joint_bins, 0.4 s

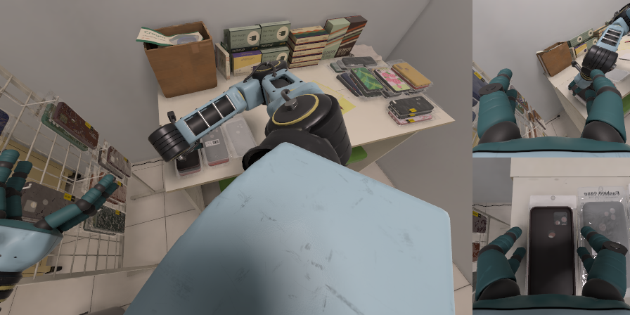R joints 51 59 -75 133 -150 104 22, 414 -265 45, 41 -40 -82, -70 -71 0, 87, tips 19 -52 131, 19 52 131, -19 52 131, -19 -52 131. L joints 5 17 -17 142 -118 59 -135, 392 -18 277, 40 -92 -7, -86 -34 -39, 112, tips 19 66 131, 19 -66 131, -19 -66 131, -19 66 131. Torso joints 556. Camera 86 -59 540, 25 -44 -86, -87 -50 0

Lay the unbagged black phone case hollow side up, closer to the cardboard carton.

128 128 128 128 128 128 128 179 128 131 129 128 124 128 128 124 128 128 132 128 128 128 128 128 128 128 128 255 128 128 128 128 128 128 128 128 128 128 128 128 128
